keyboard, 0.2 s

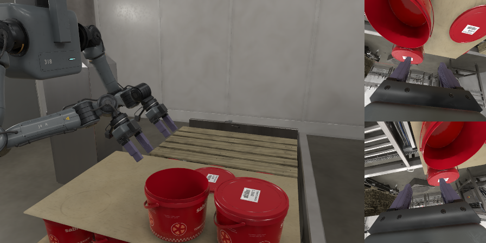R -137 391 906, 60 77 -21, 34 0 94, 70. L -53 390 1140, 60 77 -22, 34 1 94, 71. Base. Camera 1412, 0 29 96, 100 0 0

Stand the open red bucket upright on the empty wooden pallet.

R> f18 L> f18
